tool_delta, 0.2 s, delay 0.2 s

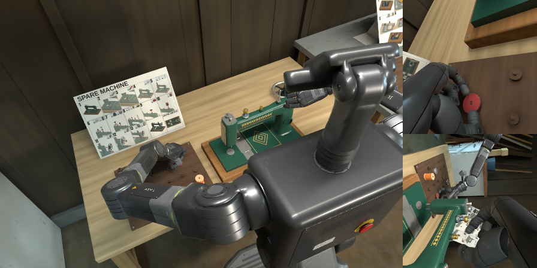R 259 755 793, -54 68 50, -78 -18 -60, 10, tips 15 29 124, 15 64 125, 6 43 75, -10 40 66, -22 39 59. L -185 1030 751, 0 100 0, -51 0 -86, 15, tips 17 -25 107, 18 -66 109, 6 -44 64, -10 -41 58, -21 -41 52. Base. Camera 1036, -6 75 66, 100 8 0

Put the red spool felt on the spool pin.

R500500500500500500501t500500500i499501501m500500500r500500499l500500500 L500499487500500500485t500497499i501505498m500500500r500500501l501501500 B500500500
